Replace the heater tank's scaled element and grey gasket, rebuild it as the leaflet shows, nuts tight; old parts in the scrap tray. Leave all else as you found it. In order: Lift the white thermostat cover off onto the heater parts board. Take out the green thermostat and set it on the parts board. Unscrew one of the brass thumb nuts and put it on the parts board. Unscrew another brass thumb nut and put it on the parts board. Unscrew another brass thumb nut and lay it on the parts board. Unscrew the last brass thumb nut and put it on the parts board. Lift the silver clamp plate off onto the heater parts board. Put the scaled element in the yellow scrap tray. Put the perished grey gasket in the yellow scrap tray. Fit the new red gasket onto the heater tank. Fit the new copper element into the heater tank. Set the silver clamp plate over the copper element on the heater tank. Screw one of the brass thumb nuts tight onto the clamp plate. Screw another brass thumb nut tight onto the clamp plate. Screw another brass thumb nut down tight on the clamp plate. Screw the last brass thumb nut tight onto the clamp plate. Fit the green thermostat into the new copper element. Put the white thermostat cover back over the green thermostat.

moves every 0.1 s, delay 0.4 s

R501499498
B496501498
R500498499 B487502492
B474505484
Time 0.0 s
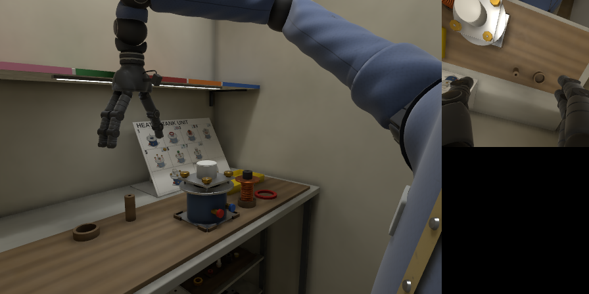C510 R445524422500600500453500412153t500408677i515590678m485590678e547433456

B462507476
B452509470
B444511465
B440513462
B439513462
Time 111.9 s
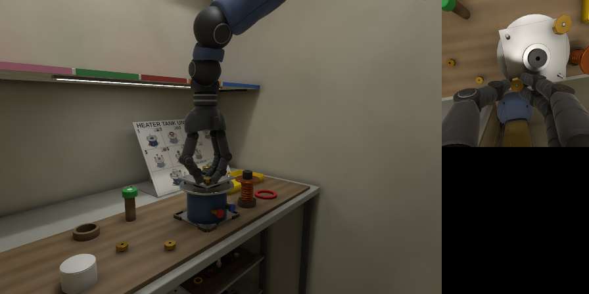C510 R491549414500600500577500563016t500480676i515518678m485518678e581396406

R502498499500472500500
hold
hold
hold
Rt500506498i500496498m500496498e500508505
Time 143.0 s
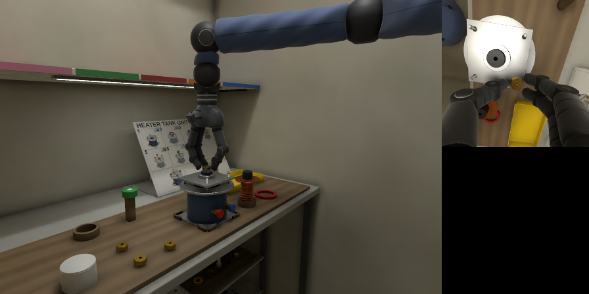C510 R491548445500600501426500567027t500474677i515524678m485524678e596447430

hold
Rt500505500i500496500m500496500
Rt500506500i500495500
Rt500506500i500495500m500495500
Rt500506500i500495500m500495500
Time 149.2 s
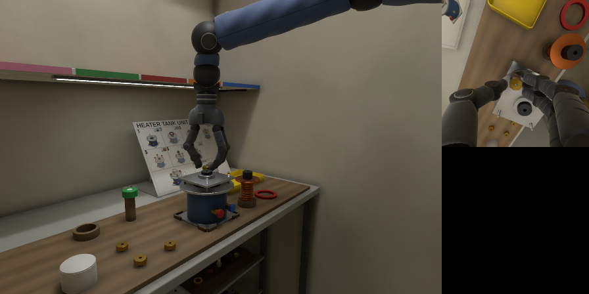C510 R491548446499600500592501460028t500474677i515524678m485524678e593427425

R500498498500549500500
R501499498500548500500
R501499499499548500500e498514502
R502499499499548500500
R500497498500548500500
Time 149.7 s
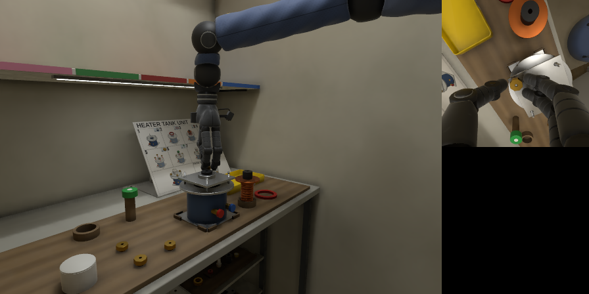C510 R491548446499600501522501402028t500474677i515524678m485524678e595434427

R501499497500548499500
R501499498500548499500e496512500
R501499498500549500500
R500498497500549500500
R501498497500547500500
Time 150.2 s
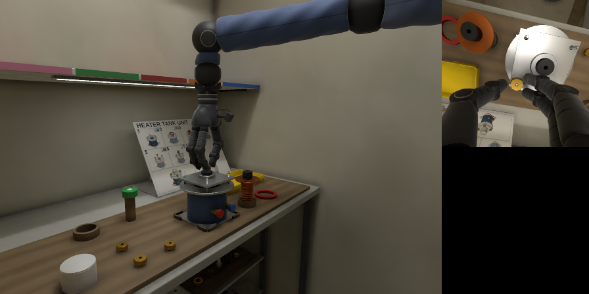C510 R491547446499600501436500423028t500474677i515524678m485524678e597441429

R500498498500546500500e498508500
R500499498500546500500e496503499
R499498498500547500500e497502499
R500499497500544500500e498499499
R500501498500539500500e496488497
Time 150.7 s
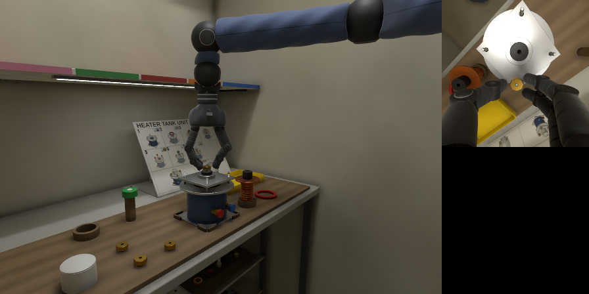C510 R491547445500600501400500504028t500474677i515524678m485524678e597447430

R500501498500530500500e495483496
R500499498500514500500
hold
hold
Rt500504500i500496500m500497500
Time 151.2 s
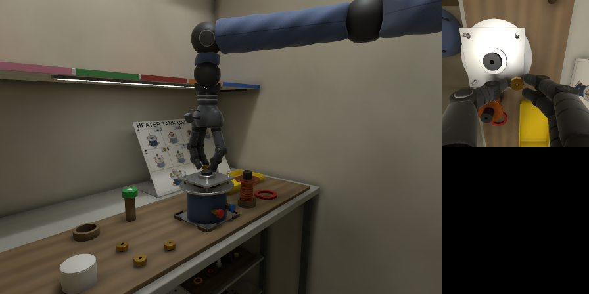C510 R491548445500600501436500576028t500474677i515524678m485524678e596445430

Rt500506500i500495500m500496500
Ri500495500m500496500
Rt500506500i500495500m500496500
Rt500501500i500494500m500496501
Ri500500499m500496500
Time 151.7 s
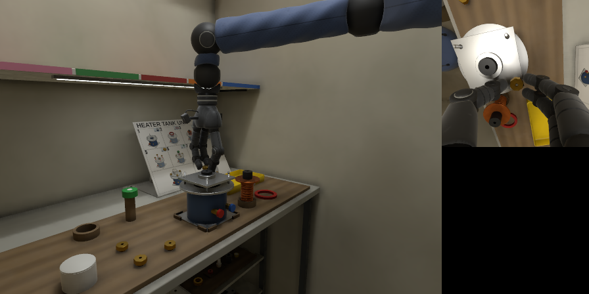C510 R491548445500600500446500584027t500475677i515524678m485524678e596442429

Ri500500499m500495500
Rt500502499i500497499m500499499
Rt500506498i500494499m500497499
Rt500510497i500491498m500495498
R500499498500498500500t500510497m500494498
